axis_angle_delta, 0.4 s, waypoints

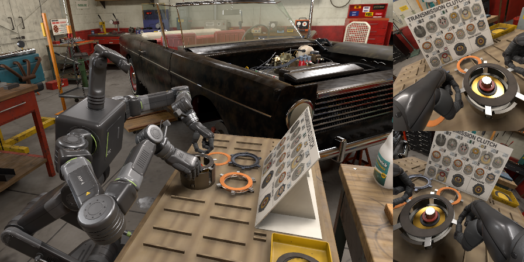R 459 -134 82, 10 33 -94, 98 -19 4, 0, tips 17 41 106, 19 51 107, 7 44 69, -10 41 61, -21 40 55. L 488 24 83, -2 -34 -94, -98 18 -4, 0, tips 17 -41 106, 20 -50 107, 7 -44 68, -10 -42 60, -21 -41 54. Base. Camera 589 -1014 642, -11 91 -40, 99 11 -3

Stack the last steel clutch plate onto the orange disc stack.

right position: 1.8 -0.2 1.1; rotation: -0.04 -0.97 0.23 0.7; thumb: 0.1 0.2 -0.1; index: 0.0 -0.1 0.0; middle: 0.0 0.0 0.0; ring: 0.0 0.0 0.0; little: 0.0 0.0 0.0
left position: 1.8 -0.6 1.1; rotation: 0.13 -0.99 -0.03 0.4; thumb: 0.1 -0.2 -0.1; index: 0.0 0.2 -0.1; middle: 0.0 0.0 -0.1; ring: 0.0 0.0 -0.1; little: 0.0 0.0 -0.1
base: 0.0 0.0 0.0
